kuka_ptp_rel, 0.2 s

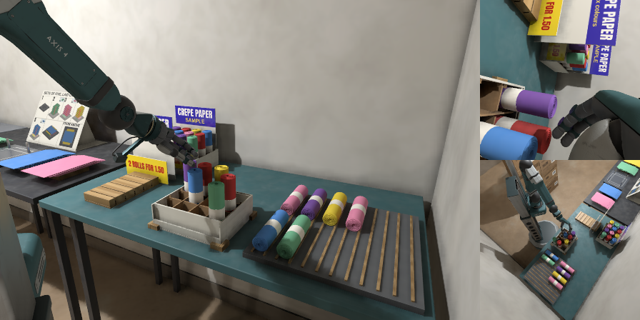R joints 62 2 137 -17 -62, 268 -446 171, -23 -71 -67, 95 -30 0, 44, tips 15 17 124, 21 76 126, 4 76 126. Torso joints 558. Base. Camera -492 -233 432, 86 -41 -32, -43 -90 0

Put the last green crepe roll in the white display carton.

PTP_REL {A1 1.31, A2 -0.23, A3 -0.52, A4 1.09, A5 4.04}
GRIP(43.9)
